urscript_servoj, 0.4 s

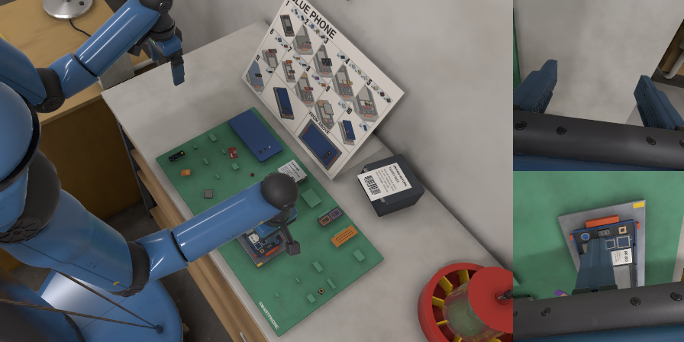R joints 12 5 98 0 -103 -98, 458 -292 48, 0 0 -100, -100 6 0, 0. L joints 0 16 99 0 -114 0, 520 216 132, 1 0 -100, 0 100 0, 94. Torso joints 780. Base. Camera 125 -563 1069, 35 36 -86, 78 -63 6
servoj([0.2011, 0.0865, 1.7115, 0.0028, -1.8020, -1.7067]) # right
rq_move(255) # right
servoj([-0.0015, 0.2726, 1.7334, -0.0026, -1.9925, -0.0002]) # left
rq_move(0) # left
set_torso([0.780])
set_base([0.000, 0.000, 0.0000])

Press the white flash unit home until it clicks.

servoj([0.2005, 0.0833, 1.6987, 0.0028, -1.7859, -1.7061]) # right
set_base([0.000, 0.000, 0.0001])
